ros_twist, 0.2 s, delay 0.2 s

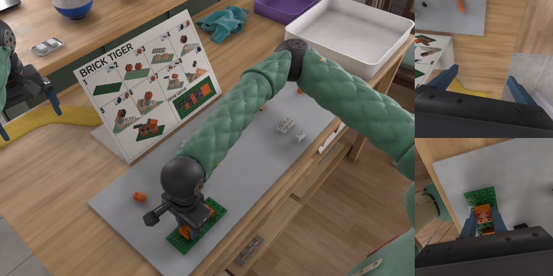R 492 197 33, 0 0 -100, 99 14 0, 31. L 820 367 266, 0 0 -100, 0 100 0, 110. Camera 126 427 829, 52 -42 -74, -64 -76 -2

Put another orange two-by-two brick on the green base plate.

right_twist: {linear: {x: 0.010, y: 0.003, z: 0.005}, angular: {x: 0.00, y: 0.00, z: 0.00}}
right_gripper: {position: 0.018}
left_twist: {linear: {x: 0.000, y: 0.000, z: 0.000}, angular: {x: 0.00, y: 0.00, z: 0.00}}
left_gripper: {position: 0.110}
